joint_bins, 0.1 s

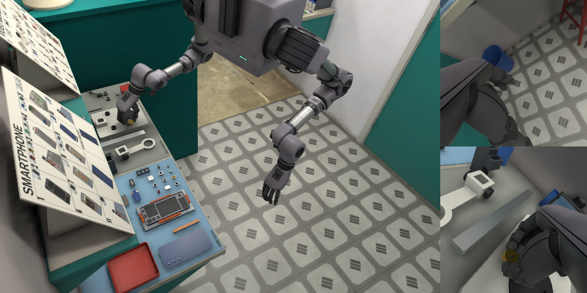R joints -27 19 123 9 -58 14, 339 -336 896, 0 1 -100, 100 -2 0, 18, tips 15 31 123, 22 64 125, 5 64 125, -12 41 58, -27 39 53. L joints -57 7 126 0 -51 0, 82 305 826, -33 10 -94, -94 7 34, 96, tips 15 12 123, 26 -105 124, 5 -106 125, -16 -106 122, -40 -102 103. Torso joints 569. Base. Camera 794 648 1857, -50 -47 -73, -72 69 5

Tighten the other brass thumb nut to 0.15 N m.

134 108 122 93 118 160 7 128 128 128 128 128 128 128 128 128 128 128 128 128 128 128 128 128 128 128 128 128 255 128 128 128 128 128 128 128 128 128 128 128 128 128 128 128 128 128 128 128
